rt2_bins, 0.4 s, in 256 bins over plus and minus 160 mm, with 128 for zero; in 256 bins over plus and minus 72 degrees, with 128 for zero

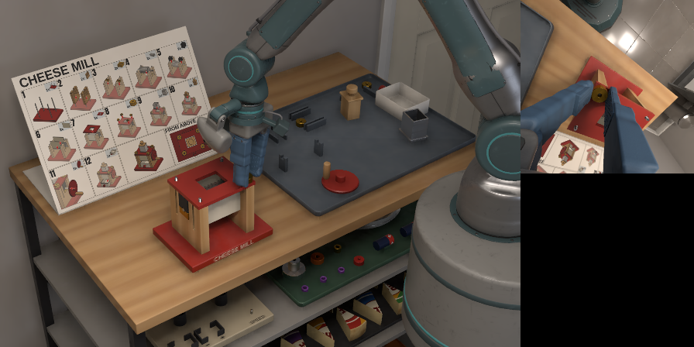R 390 331 154, -4 9 -99, -34 94 10, 24. Base. Camera -759 1073 1165, 67 -45 -59, -56 -83 1

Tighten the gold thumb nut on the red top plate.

0 130 128 128 128 128 107 255 128 128 128
